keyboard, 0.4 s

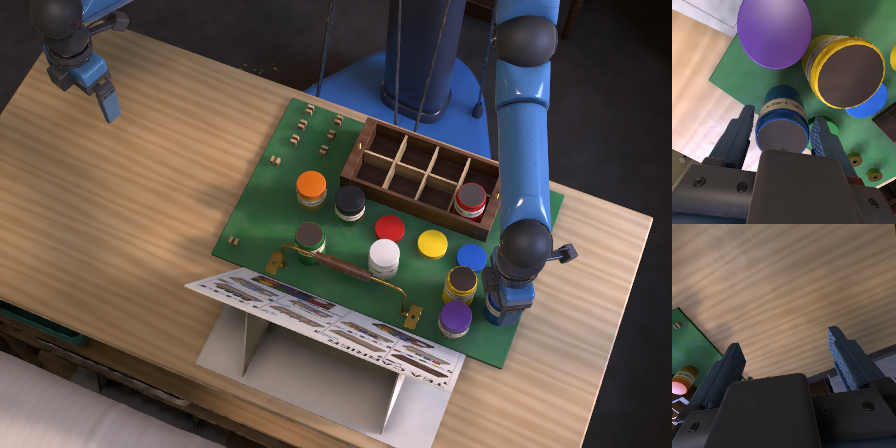R -412 1381 896, 0 100 0, -76 0 65, 94. L 278 1546 598, 0 100 0, -12 0 99, 64. Base. Camera 1614, 0 90 43, 100 0 0

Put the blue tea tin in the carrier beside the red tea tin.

L> f1 s1 x26
